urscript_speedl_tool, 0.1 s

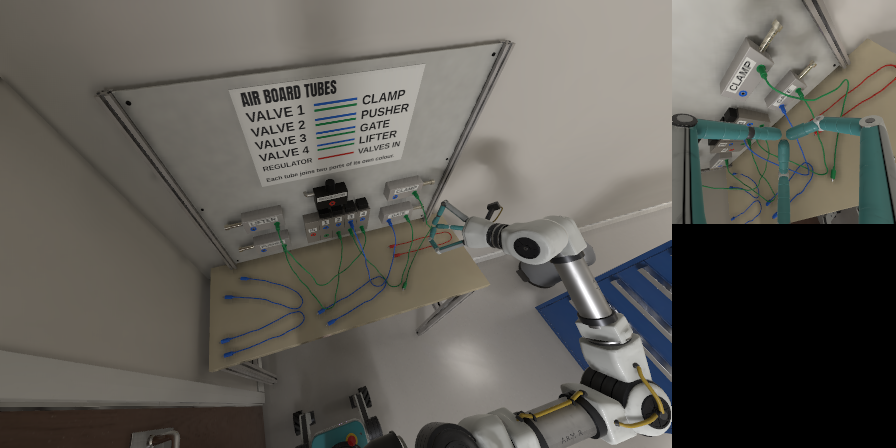R 287 621 455, -44 64 63, 38 77 -52, 8, tips 0 -10 165, 9 5 165, -9 5 165. Base. Head -16 53. Camera 863, 0 80 59, 100 1 0

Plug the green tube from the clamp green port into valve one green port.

speedl(in_tool([-0.047, 0.077, 0.030, -0.16, -0.53, -0.55]), a=5)
rq_move(244)
set_thumb([0.000, -0.044, 0.037])
set_index([0.053, 0.025, 0.034])
set_middle([-0.053, 0.023, 0.034])
set_base([0.000, 0.000, 0.00])
set_head([0.00, 0.00])
